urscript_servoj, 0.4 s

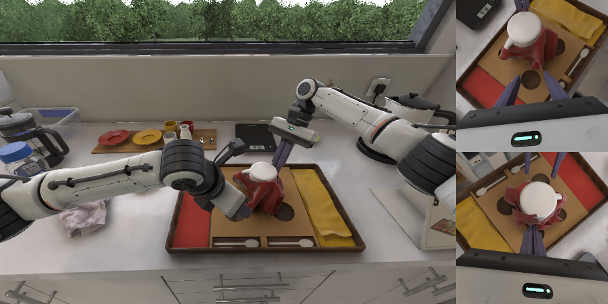R joints 82 24 -76 47 102 -102 -107, 548 -171 55, -29 33 -90, 74 67 0, 2. L joints 72 23 -77 115 59 -80 41, 436 -43 57, 32 -36 -88, -75 -67 0, 64. Torso joints 335. Base. Head -3 39. Camera 155 -4 465, 78 -4 -63, -5 -100 0
servoj([1.4345, 0.4176, -1.3233, 0.8203, 1.7850, -1.7725, -1.8642]) # right
rq_move(252) # right
servoj([1.2627, 0.4016, -1.3417, 2.0126, 1.0330, -1.3959, 0.7087]) # left
rq_move(127) # left
set_torso([0.335])
set_base([0.000, 0.000, 0.0000])
set_head([-0.0531, 0.6802])

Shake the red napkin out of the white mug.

servoj([1.4316, 0.4178, -1.3278, 0.8224, 1.7763, -1.7647, -1.8638]) # right
rq_move(255) # right
servoj([1.3040, 0.3835, -1.3045, 1.9956, 1.0874, -1.4313, 0.7007]) # left
set_base([0.000, 0.000, 0.0005])
